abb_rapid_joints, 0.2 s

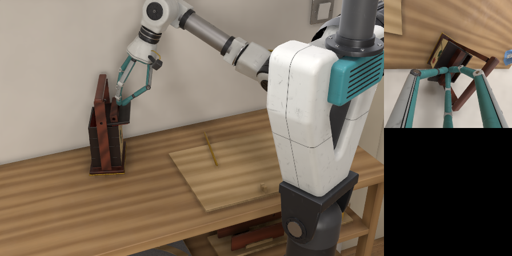R joints 51 20 -24 73 -133 93 152, 706 -85 197, 28 32 -90, 59 68 43, 2, tips 0 -7 200, 6 3 200, -8 4 199. Torso joints 499. Base. Camera -393 725 878, 61 -61 -50, -71 -70 -1
MoveAbsJ [51.2,19.6,-24.3,73.5,-132.8,93.2,152.0], vmax, fine, tool0;
g_MoveTo 2.3;
Set_thumb [0.0,-6.7,199.5];
Set_index [6.3,3.4,199.7];
Set_middle [-7.7,4.5,199.3];
Set_torso [498.8];
Set_base [0.0,0.0,0.0];

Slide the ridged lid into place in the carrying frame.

MoveAbsJ [50.4,20.1,-24.2,74.1,-132.5,93.1,151.9], vmax, fine, tool0;
g_MoveTo 0.0;
Set_thumb [0.0,-3.1,199.4];
Set_index [2.3,1.0,199.7];
Set_middle [-3.7,2.5,199.3];
